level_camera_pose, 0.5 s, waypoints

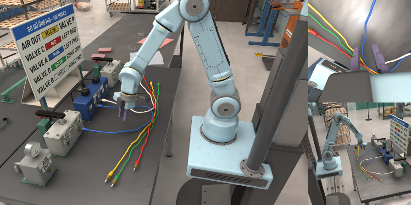R -123 590 728, -19 97 -16, -63 0 78, 27. Base. Camera 692, 0 58 82, 100 0 0
R469647432481597484437500578027 B500500500

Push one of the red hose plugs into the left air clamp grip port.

R488654395492597475405500531027
